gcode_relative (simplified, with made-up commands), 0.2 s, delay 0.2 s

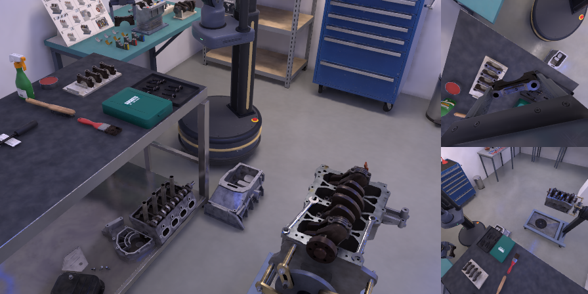R 638 161 1094, 0 0 -100, -98 19 0, 95. Base. Camera 1211 2235 1864, -39 -71 -60, -88 47 2

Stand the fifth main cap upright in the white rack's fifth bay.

G91 G1 X1.2 Y-0.1 Z-0.7 A0.0 B0.0 C0.0 S84.8
M100 (base) 44.0 2.8 0.8
